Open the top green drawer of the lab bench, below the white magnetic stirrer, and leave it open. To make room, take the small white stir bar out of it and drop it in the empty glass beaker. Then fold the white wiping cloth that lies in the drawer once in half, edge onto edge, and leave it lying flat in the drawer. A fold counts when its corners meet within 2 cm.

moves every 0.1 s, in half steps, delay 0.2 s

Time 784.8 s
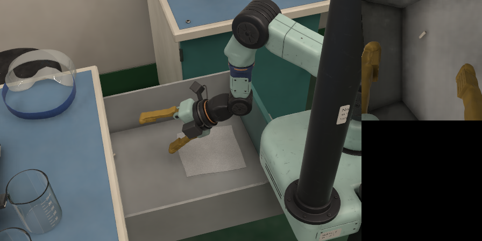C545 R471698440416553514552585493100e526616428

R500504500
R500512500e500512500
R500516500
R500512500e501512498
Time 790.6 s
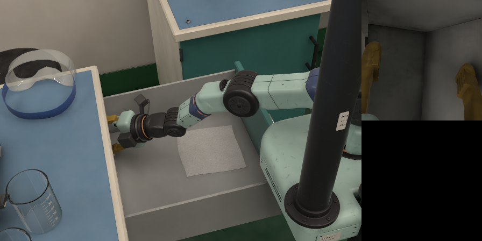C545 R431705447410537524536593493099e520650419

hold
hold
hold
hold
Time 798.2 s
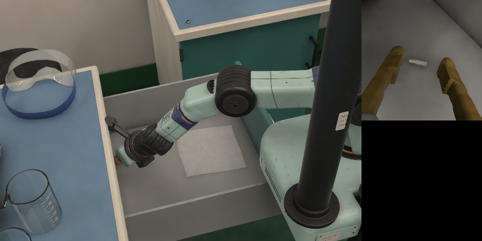C545 R447710437449571548568499574046e515635404

R496510505
R495510506
R495510506
R495508506
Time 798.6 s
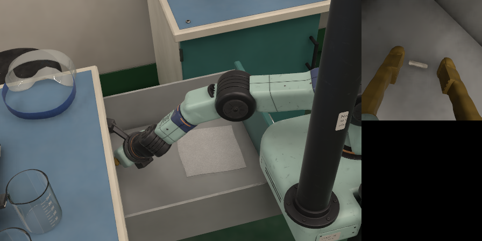C545 R446712438449571548568499574046e515638405

R495508506500502500500
hold
R500504500
R501504498
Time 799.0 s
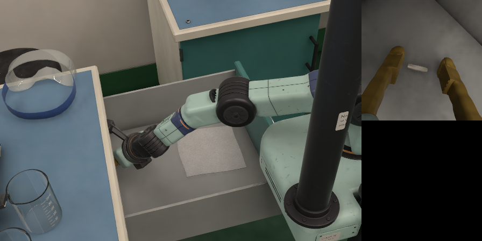C545 R444714439449571548568499573046e515643405

R498506499
R498504499
hold
R500502500
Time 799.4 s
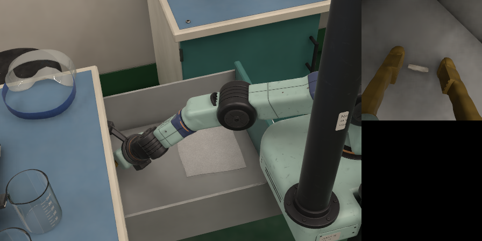C545 R444715439449571549568499573046e515645405

R500504500
R500504500
R500504500
hold
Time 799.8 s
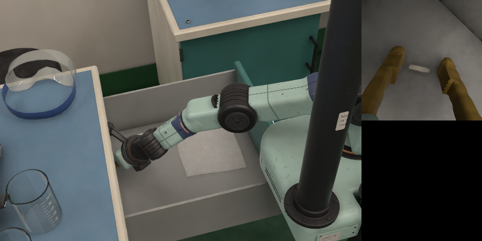C545 R444716439449571549568499573046e516646405

R500502500
R500504500
R500504500
hold
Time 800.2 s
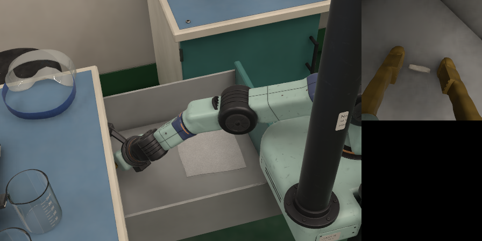C545 R444717439449571549568499573046e516647405

hold
R500502500
hold
R502504501
R500500500
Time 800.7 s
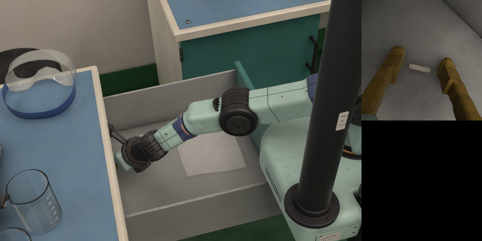C545 R444717439449571549568499573046e516648405

hold
hold
hold
hold
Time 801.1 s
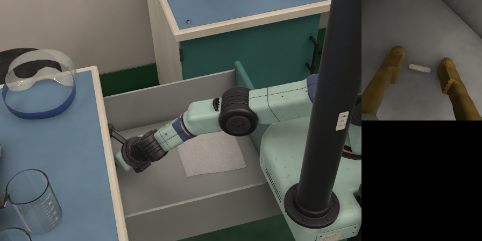C545 R444717439449571549568499573046e516648405

hold
R500500500500500500493
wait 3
R502500501500500500492
hold
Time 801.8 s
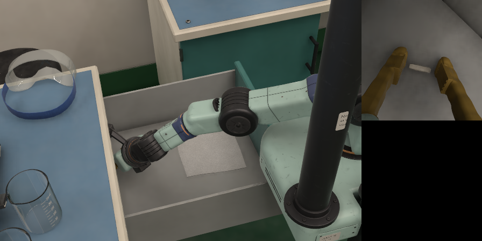C545 R444717439449571549568499573039e516648405

hold
R500500500
R500500500500500500497
hold
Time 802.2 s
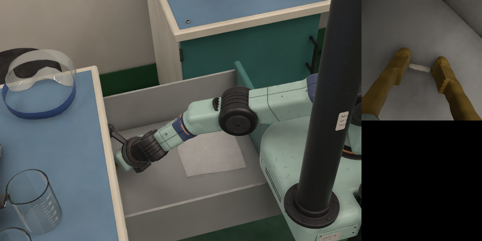C545 R444717439449571549568499573031e516648405

hold
R500500500500500500490
R500500500500500500490
hold
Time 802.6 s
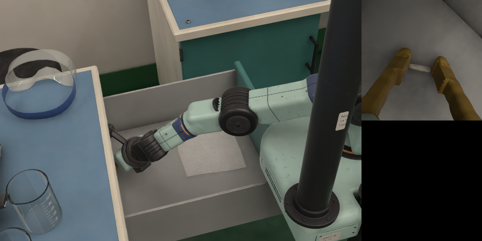C545 R444717439449571549568499573029e516648405

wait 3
R500496500
R502494501
R503490499
R507486499
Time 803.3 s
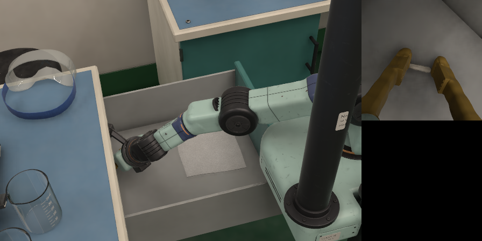C545 R444717439449571549568499573029e516648405

R513482495
R523482493
R531480490
R536478489
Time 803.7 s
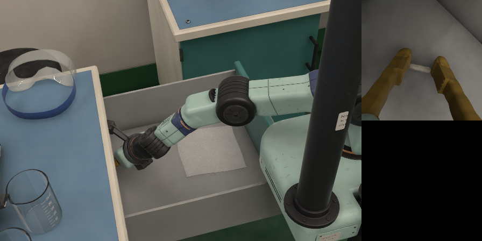C545 R446714438449571549568499573029e515641405

R543478485
R546478482
R546476482
R545472484498500499500
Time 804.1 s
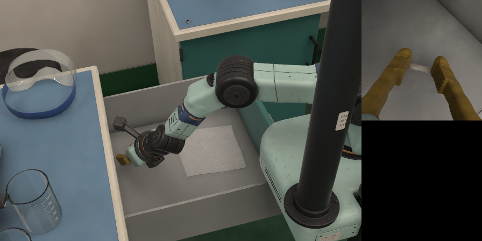C545 R454709435449571548568499573029e515629404

R538460485495496497500
R530450483493492497500
R525446481490490498500
R521446479490490498500
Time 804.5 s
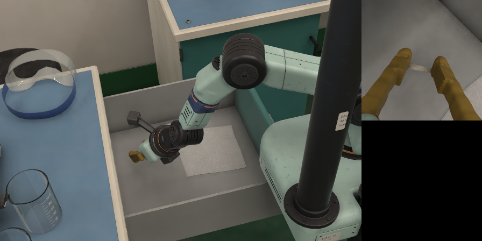C545 R462702432448573545566500575029e518617403

R518448480491490500500
R514452480491488500500
R512454479492488503500
R511452477492488503500
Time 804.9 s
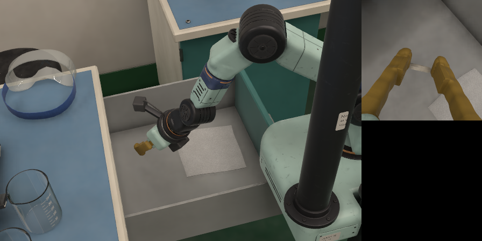C545 R467691427446576536560505580029e524604403

R509452476492488503500
R509452476494488504500
R507454477493488506500
R503456475493486506500
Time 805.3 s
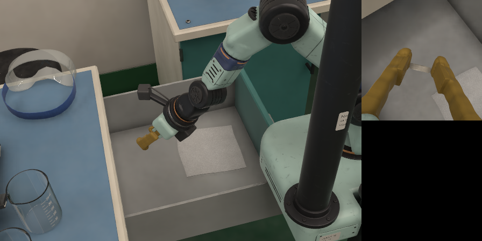C545 R469681422442577527553511584029e532595403

R499456473496486505500
R500456471496486505500
R499456471496484505500
R496458471497484505500
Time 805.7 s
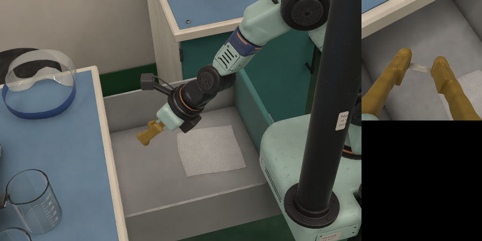C545 R470672417437575518544516588029e539590402

R493458472498484504500
R490458469498484504500
R487460467498484504500
R485464466500484504500
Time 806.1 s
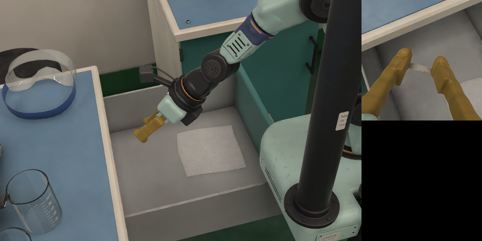C545 R470663411433574509534519592029e545586401

R485466466500484504500
R486466464500482504500
R484466464501482503500
R481468465503482504500
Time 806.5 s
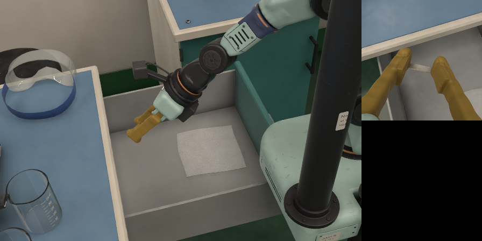C545 R467656404431572501522519596029e549585400

R480470464503482504500
R480470464503482504500
R478472463505484503500
R476472462505484503500
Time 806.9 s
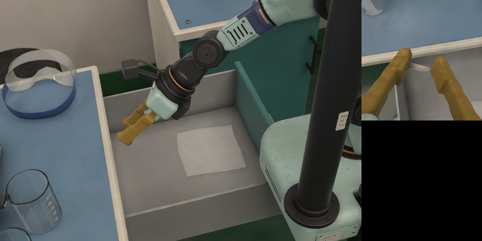C545 R463650397430571494509518598029e549584399

R473474463505484503500
R469478463505484503500
R467478462507484503500
R468480460506484505500
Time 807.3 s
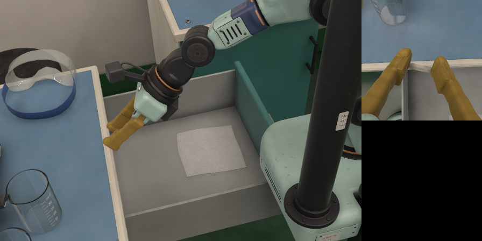C545 R458645390430570489498513599029e547585398

R468480460506486505500
R465482461506486505500
R463484460508488506500
R462486460508488506500
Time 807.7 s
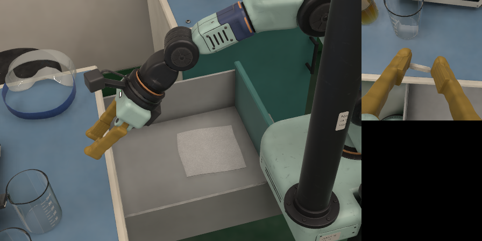C545 R451641382430569485487508599029e542588395

R459486456507488508500
R460486459506490510500
R474490475506494507500
R491496491
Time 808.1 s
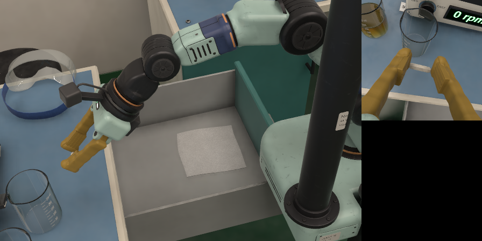C545 R442638373428568483478501598029e535593392

R500498500499500502500
hold
hold
R489502499499500502500
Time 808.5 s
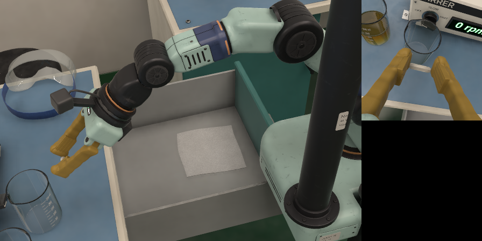C545 R440637371427566483477499597029e533595390

R479502497500500504500
R476504495499500506500
R478504494498500508500
R478502496498500508500
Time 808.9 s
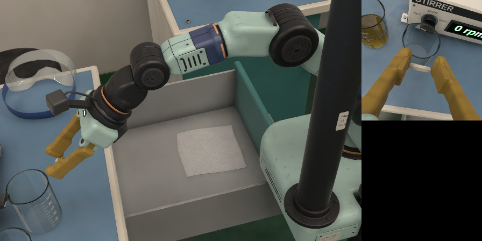C545 R438637370426565483477499597029e531597390

R475502497498500508500
R475502497498502508500
R477502498498502508500
R478500494498500508500
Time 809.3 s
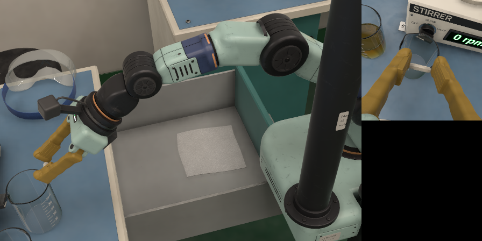C545 R432638369422561482477499597029e528600389

R478502494499500506500
R478506494499500506500
R478508494
R478508496497500505500
